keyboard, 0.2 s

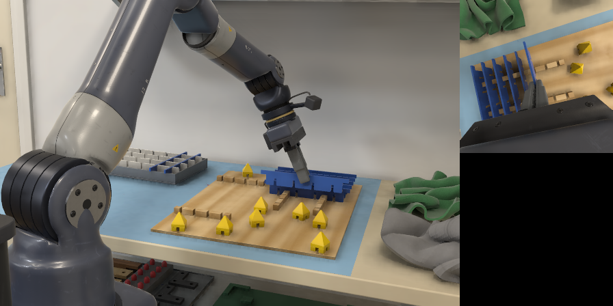R 160 308 1094, 40 91 -14, -32 0 -95, 3. Base. Camera 1171, 0 23 97, 100 -2 0

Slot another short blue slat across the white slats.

> a5 r11 w4 q1 x3
